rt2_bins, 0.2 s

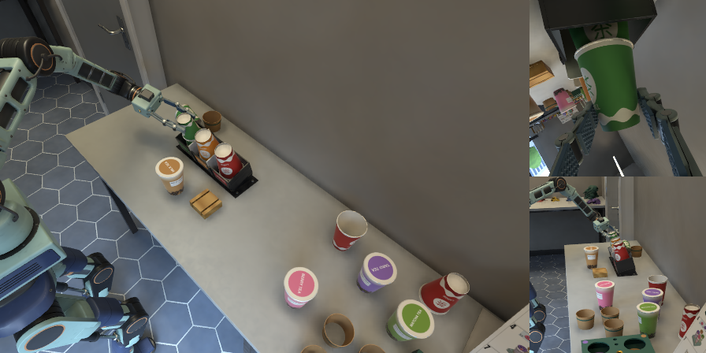R 619 99 172, 36 -90 -26, 92 30 25, 54. Base. Camera 175 -659 915, 49 40 -78, 69 -72 6

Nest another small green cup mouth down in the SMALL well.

0 134 128 106 128 128 128 146 128 128 128
